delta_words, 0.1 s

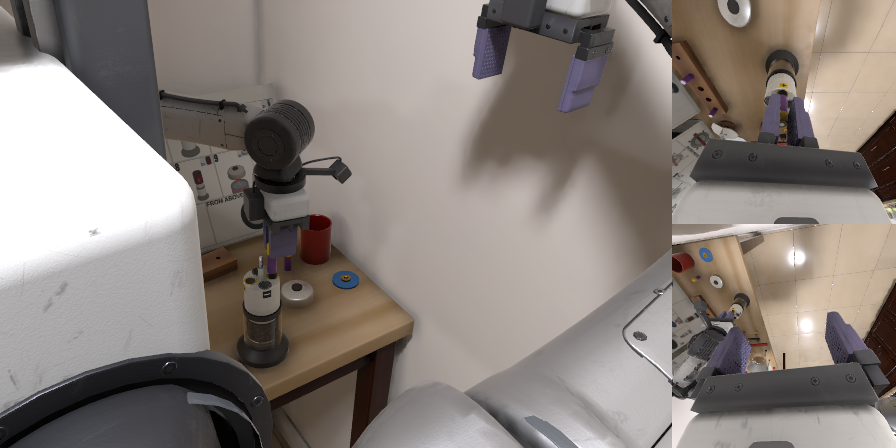R 202 184 555, 0 100 0, 61 0 -79, 94. L -57 487 683, -1 100 0, 40 0 -92, 13. Base. Camera 692, 3 55 84, 100 -5 0

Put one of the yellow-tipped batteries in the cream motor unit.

R right 0 L down 7 close 12 B500500500
